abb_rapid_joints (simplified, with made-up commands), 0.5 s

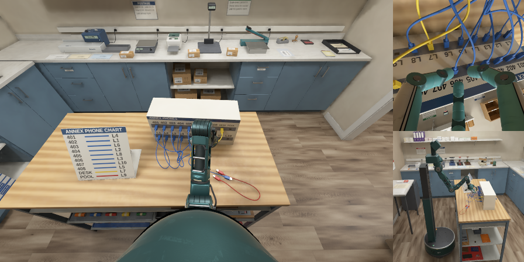R joints 3 22 112 -17 -113 -62, 586 -12 196, 66 27 -70, 29 76 57, 23, tips 0 -18 152, 22 13 152, -14 8 152. Torso joints 811. Base. Head 0 50. Camera 108 -1 802, 64 0 -77, 0 -100 0
MoveAbsJ [3.2,22.1,111.6,-16.6,-112.8,-62.3], v10, fine, tool0;
g_MoveTo 23.0;
Set_thumb [0.0,-18.0,152.4];
Set_index [22.0,12.7,152.2];
Set_middle [-13.8,8.0,152.5];
Set_torso [811.3];
Set_base [0.0,0.0,0.0];
Set_head [0.0,50.0];

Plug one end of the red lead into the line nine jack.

MoveAbsJ [20.0,21.9,113.8,-0.9,-112.7,-88.1], v150, fine, tool0;
g_MoveTo 23.2;
Set_thumb [0.0,-17.2,151.8];
Set_index [22.0,12.7,152.3];
Set_middle [-13.6,8.0,152.4];
